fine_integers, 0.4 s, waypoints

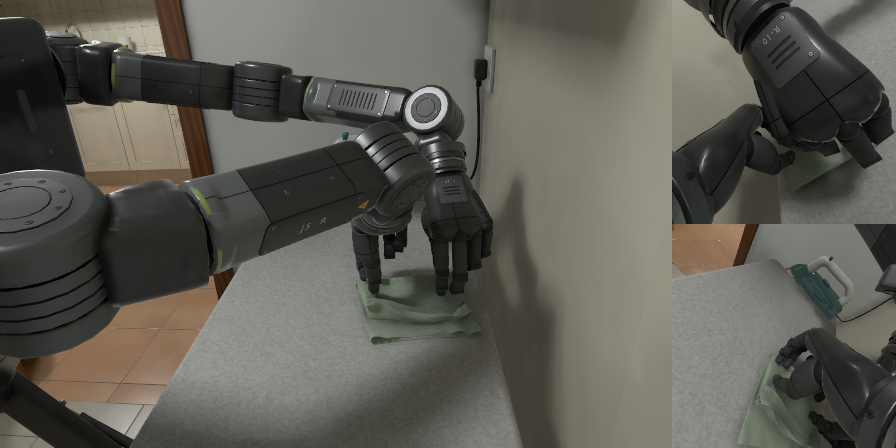R 527 34 912, 2 3 -100, -19 98 3, 17, tips 15 31 124, 24 62 125, 6 63 125, -10 40 66, -21 39 60. L 624 30 913, 3 -3 -100, -18 98 -3, 16, tips 15 -31 124, 24 -62 125, 6 -62 125, -10 -40 66, -21 -39 59. Camera 575 -520 1254, -15 90 -42, 99 13 -7
52746,3449,91182,-2907,31045,485,1658,1506,3098,12390,2387,6248,12540,644,6265,12518,-965,4026,6566,-2143,3892,5953,62435,2998,91265,-2800,31024,-477,1617,1505,-3112,12416,2370,-6228,12533,638,-6230,12494,-966,-4004,6635,-2112,-3887,5945

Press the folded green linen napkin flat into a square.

52790,3462,89617,-2791,31175,-618,1422,1506,3298,12390,2388,6049,12540,646,6259,12521,-970,4025,6570,-2126,3894,5965,62414,2911,89645,-2691,31215,-1310,1605,1502,-3122,12416,2338,-6305,12513,623,-6317,12482,-974,-4016,6567,-2089,-3880,5950
